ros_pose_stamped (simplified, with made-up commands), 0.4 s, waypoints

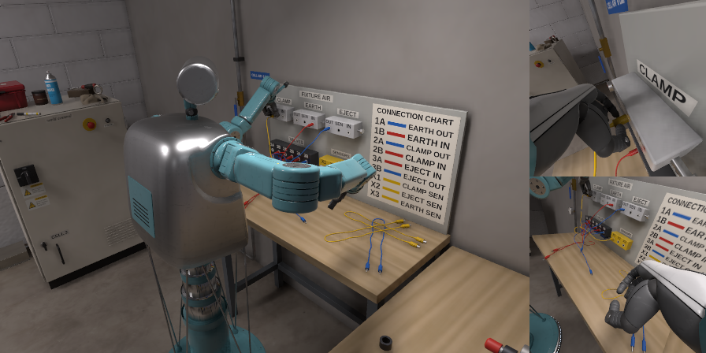R 315 -351 230, -18 39 -90, 91 42 0, 8, tips 17 30 106, 18 63 108, 7 44 74. L 668 327 314, 43 -5 -90, 4 -100 7, 8, tips 17 -30 107, 18 -62 108, 7 -45 64. Base. Camera -460 -1013 790, 56 72 -41, 77 -64 -6
right_pose: {position: {x: 0.3149, y: -0.3513, z: 0.2301}, orientation: {x: -0.526, y: -0.822, z: -0.117, w: 0.185}}
right_gripper: {position: 0.0078}
right_thumb: {thumb_x: 0.0171, thumb_y: 0.0305, thumb_z: 0.1065}
right_index: {index_x: 0.0177, index_y: 0.0628, index_z: 0.1077}
right_middle: {middle_x: 0.0067, middle_y: 0.0437, middle_z: 0.0738}
left_pose: {position: {x: 0.6685, y: 0.3265, z: 0.3141}, orientation: {x: 0.975, y: 0.026, z: 0.220, w: 0.031}}
left_gripper: {position: 0.0085}
left_thumb: {thumb_x: 0.0165, thumb_y: -0.0300, thumb_z: 0.1068}
left_index: {index_x: 0.0179, index_y: -0.0621, index_z: 0.1084}
left_middle: {middle_x: 0.0067, middle_y: -0.0449, middle_z: 0.0641}
base: {forward: 0.0000, left: 0.0000, turn_left: 0.000}

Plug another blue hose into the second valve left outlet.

right_thumb: {thumb_x: 0.0171, thumb_y: 0.0304, thumb_z: 0.1065}
right_index: {index_x: 0.0177, index_y: 0.0625, index_z: 0.1076}
right_middle: {middle_x: 0.0066, middle_y: 0.0438, middle_z: 0.0735}
left_pose: {position: {x: 0.6649, y: 0.3268, z: 0.3200}, orientation: {x: 0.975, y: 0.025, z: 0.220, w: 0.031}}
left_gripper: {position: 0.0115}
left_thumb: {thumb_x: 0.0177, thumb_y: -0.0285, thumb_z: 0.1061}
left_index: {index_x: 0.0179, index_y: -0.0661, index_z: 0.1074}
left_middle: {middle_x: 0.0057, middle_y: -0.0438, middle_z: 0.0737}
